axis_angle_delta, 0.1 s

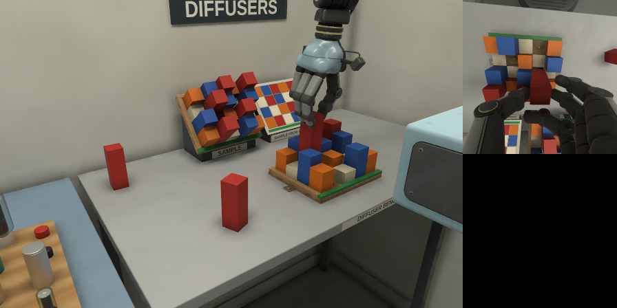R 588 -103 1039, 8 7 -99, -1 100 7, 35, tips 0 -29 175, 30 37 178, 0 29 179, -30 -17 149. Base. Camera 22 512 1286, 77 -50 -40, -55 -83 -2

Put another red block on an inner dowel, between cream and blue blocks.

position: 0.1 0.1 -1.0; gripper: 2.0; thumb: 0.0 1.0 -0.3; index: 0.0 -0.1 0.0; middle: 0.0 -1.4 -0.4; ring: 0.0 0.0 -0.1
base: 0.0 0.0 0.0
